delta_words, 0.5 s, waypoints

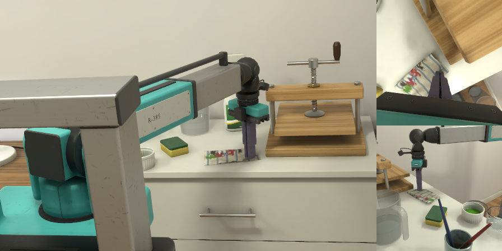R 125 727 1792, -2 100 2, 64 3 -77, 2. Camera 1565, -3 33 94, 100 9 0

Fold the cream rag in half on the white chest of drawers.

R left 6 up 14 away 8 tipnear 7 tipright 6 close 2
